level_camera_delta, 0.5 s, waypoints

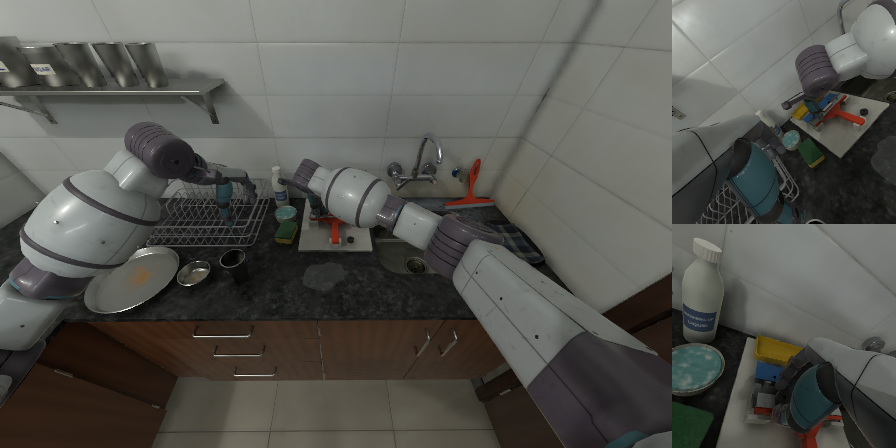R -64 569 708, -1 100 -1, 35 1 94, 21, tips 21 37 153, 33 79 154, 9 78 155. L -275 402 509, 0 100 0, -26 0 -97, 87, tips 22 -5 153, 30 -111 155, 6 -112 154. Base. Head 0 42. Camera 645, 0 67 74, 100 0 0

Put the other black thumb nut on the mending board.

R501499500500500499482t501513496i499494498m499493497 L501499500500500500501t501501500i500500500m500501500 B500500500
